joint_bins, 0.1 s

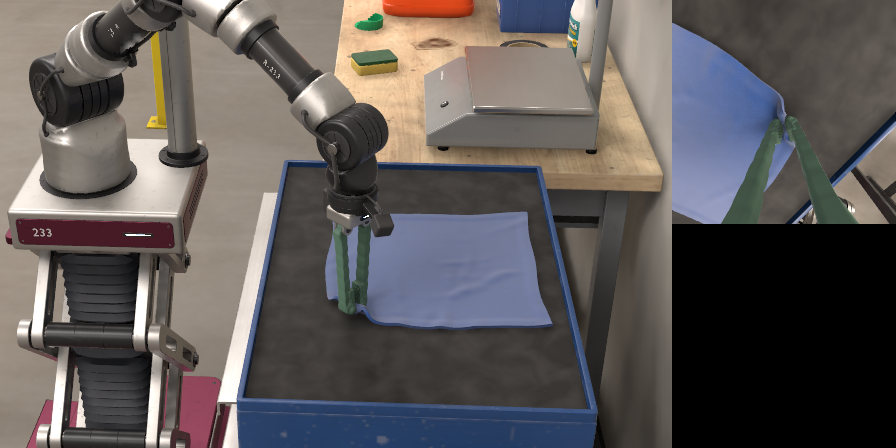R joints -46 44 10 81 -9 55 12, 417 479 980, 0 1 -100, 72 -69 0, 3. Torso joints 228. Camera 1754 523 1889, -86 -4 -51, -5 100 0

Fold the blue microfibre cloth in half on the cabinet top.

129 125 131 128 127 130 122 4 128
